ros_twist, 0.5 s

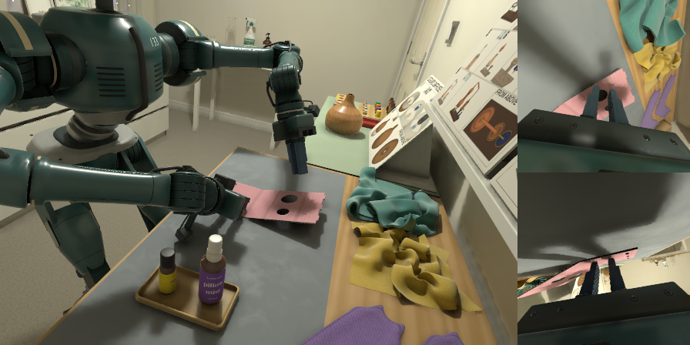R 452 6 17, -7 85 -53, -100 -9 -1, 18. L 523 143 81, 46 -16 -87, 76 -43 48, 17. Base. Camera 778 -489 412, -44 77 -47, 82 55 14

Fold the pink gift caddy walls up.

right_twist: {linear: {x: 0.000, y: 0.000, z: 0.000}, angular: {x: 0.00, y: 0.00, z: 0.00}}
right_gripper: {position: 0.018}
left_twist: {linear: {x: 0.079, y: 0.053, z: -0.097}, angular: {x: -1.34, y: 0.61, z: 0.74}}
left_gripper: {position: 0.007}
cmd_vel: {linear: {x: 0.000, y: 0.000}, angular: {z: 0.000}}
